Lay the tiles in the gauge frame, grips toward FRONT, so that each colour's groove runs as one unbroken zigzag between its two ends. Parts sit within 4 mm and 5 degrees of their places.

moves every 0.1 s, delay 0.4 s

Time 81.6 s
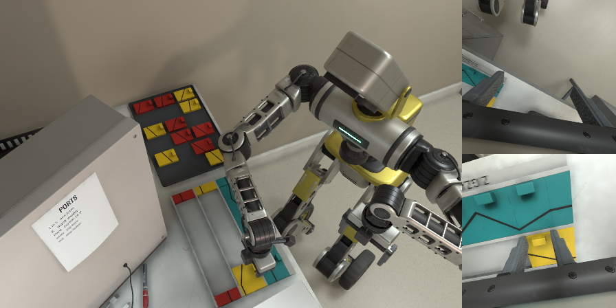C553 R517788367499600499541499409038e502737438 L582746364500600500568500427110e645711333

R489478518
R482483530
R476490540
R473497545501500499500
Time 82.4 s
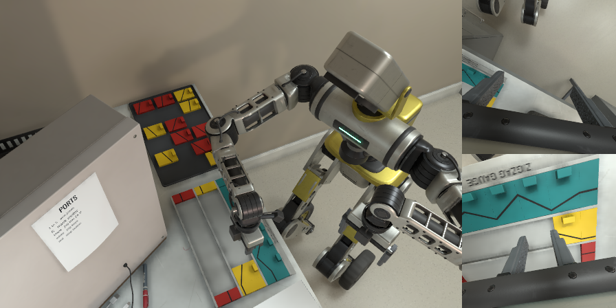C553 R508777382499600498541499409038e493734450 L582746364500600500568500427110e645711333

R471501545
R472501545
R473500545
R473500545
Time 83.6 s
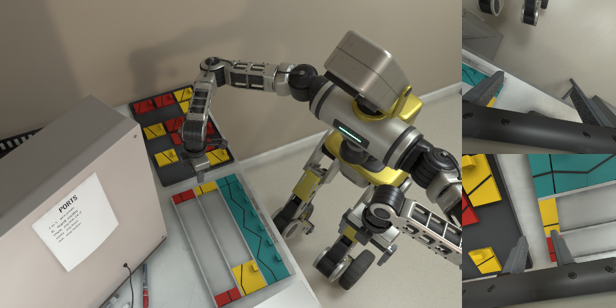C553 R472778443500600499541499409038e486731512 L582746364500600500568500427110e645710333

R473499545
R473500544
R472501545
R472502546
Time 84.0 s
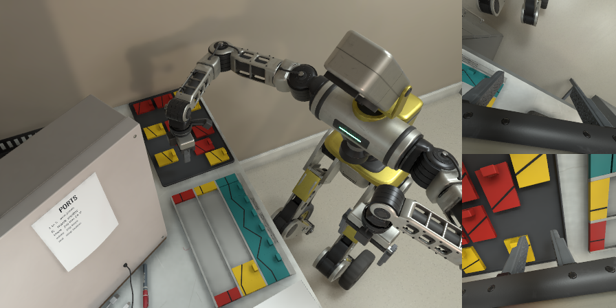C553 R460778463500600499541499409038e493726526 L582746364500600500568500427110e645710333

R473502545
R477503539
R482505530
R488506520
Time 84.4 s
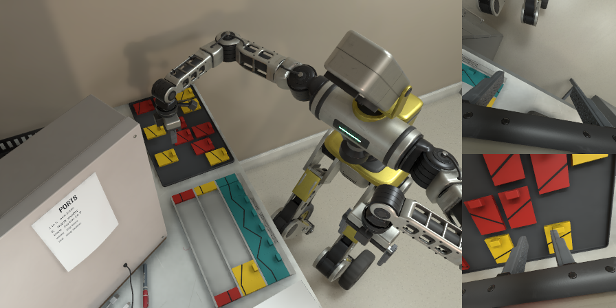C553 R448778483500600499541499409038e498723534 L582746364500600500568500427110e645710333

R492506512
R496504506
hold
hold
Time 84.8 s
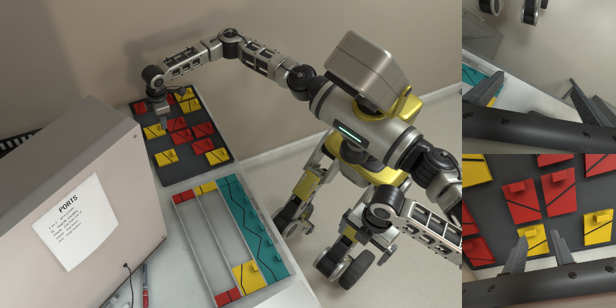C553 R438780499500600499541499409038e500721537 L582746364500600500568500427110e645710333

hold
R500505500
R500511501
R500514501
R500513500500501500500
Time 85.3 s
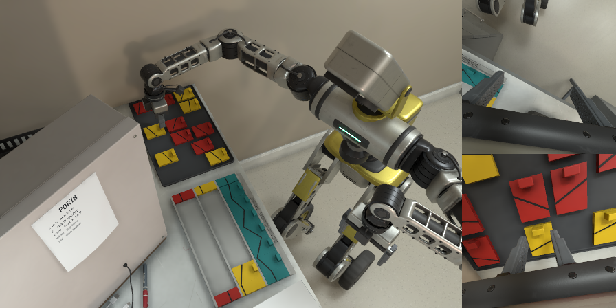C553 R437781501499600499541499409038e500721537 L582746364500600500568500427110e645710333

R500510499
R500507500
R500504500
hold
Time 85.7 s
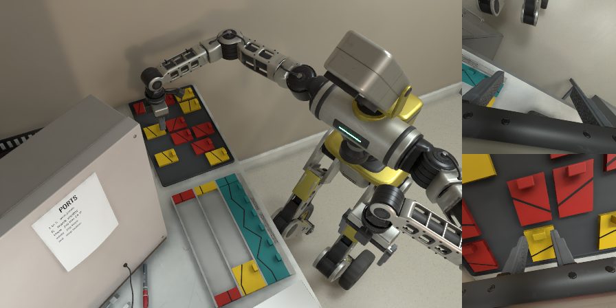C553 R437786502500600499541500409038e500722537 L582746364500600500568500427110e645710333

R500500500
R500500500500500500462
hold
hold
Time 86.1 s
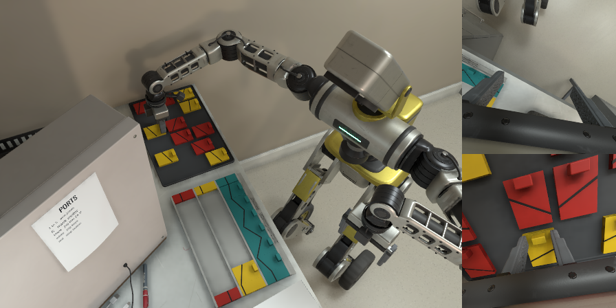C553 R437788501500600499540500408038e500723536 L582746364500600500568500427110e645710333

hold
hold
hold
R500493500
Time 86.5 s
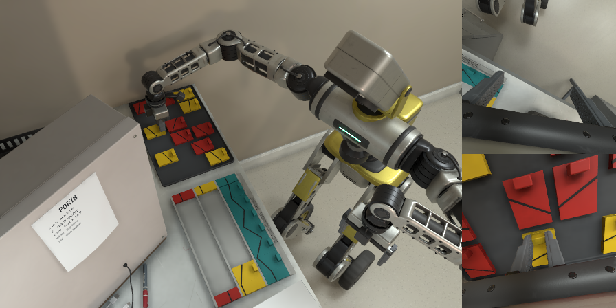C553 R437788501500600499540500408021e500723536 L582746364500600500568500427110e645710333

R501487499
R506483491
R512482481
R519486469500500501500
R524491460499500501500
R527496456499500501500
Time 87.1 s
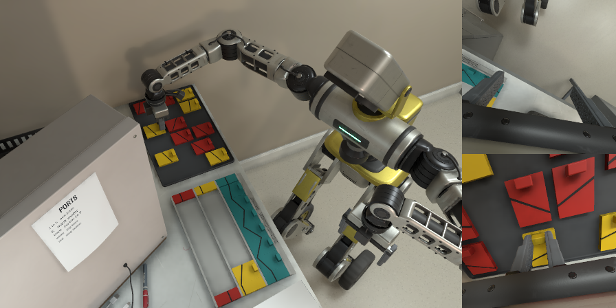C553 R437785501500600499540500408021e500722536 L582746364500600500568500427110e645710333

R527499455499500501500
R527500456499500501500
R526500456499500501500
R526500456
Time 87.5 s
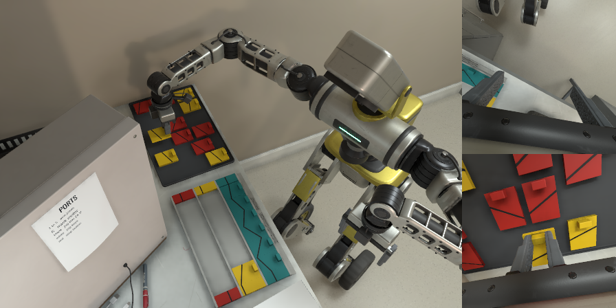C553 R445779489498600499540500408021e500721537 L582746364500600500568500427110e645710333

R526501456499500501500
R527500456
R527500456499499501500e485511470
R527500456e486510468
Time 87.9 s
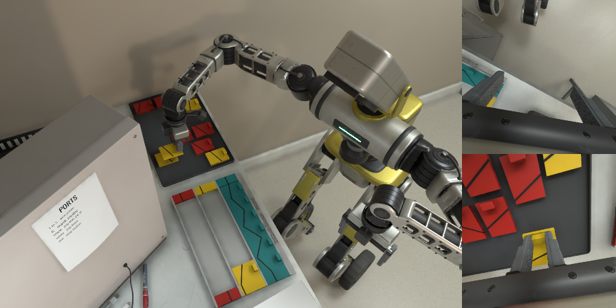C553 R457779469496600498540500408021e496725532 L582746364500600500568500427110e645710333

R527500456499500501500e487512464
R527500456e489512461
R527500456499500501500e491512458
R527500456499500502500e493510455
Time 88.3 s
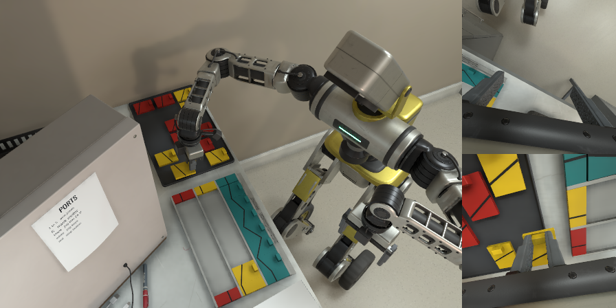C553 R468779449494600497540500408021e490731520 L582746364500600500568500427110e645711333

R527501455e495509453
R527500455499500501500
R527499455499500501500
R527499455499500501500
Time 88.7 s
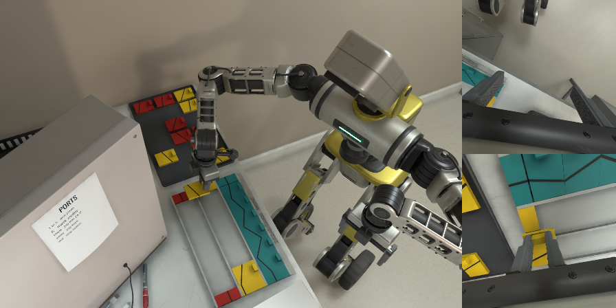C553 R480779430493600496540499408021e485736503 L582746364500600500568500427110e645710333

R527500455499500501500
R526500455499500502500
R526500457
R523501463499499501500
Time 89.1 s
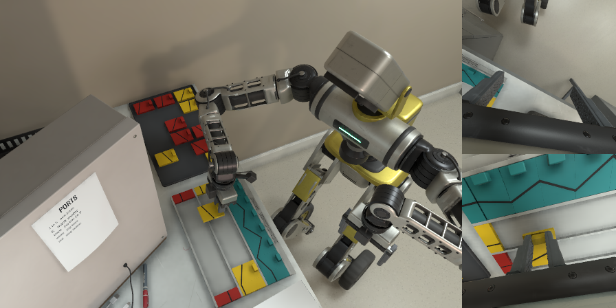C553 R492779410491599496540500408021e484739482 L582746364500600500568500427110e645711333

R517503471
R511505480499500501500
R507505488
R504503495499500500500
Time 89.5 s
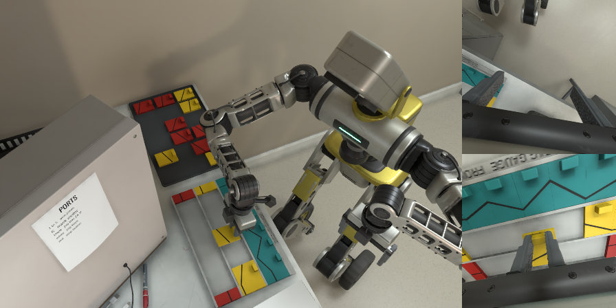C553 R504779390489599495540500408021e489740460 L582746364500600500568500427110e645711333

hold
hold
hold
R500507500e500499501
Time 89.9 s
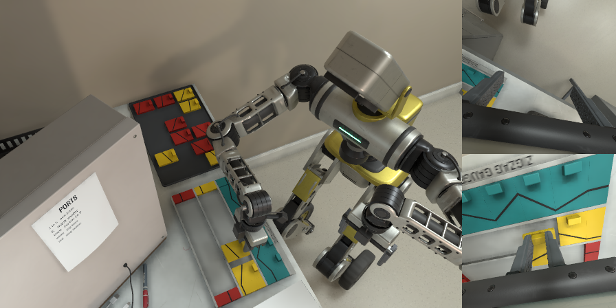C553 R510781381488599494540500408021e494741451 L582746364500600500568500427110e645711333

R500513500500500501500
R500513500
R502509500
R505505498
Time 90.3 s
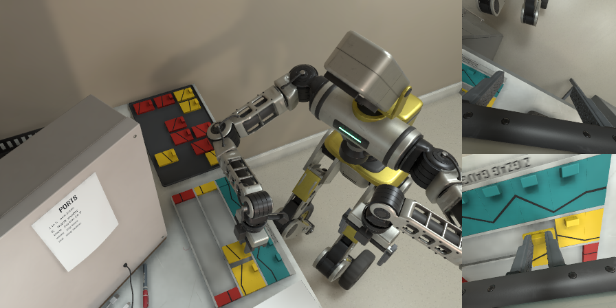C553 R510781380488599494540499408021e494741451 L582746364500600500568500427110e645711333

R508502496500500499500
R506501497502500496500
R503501499503500493500
R502502499503500492500
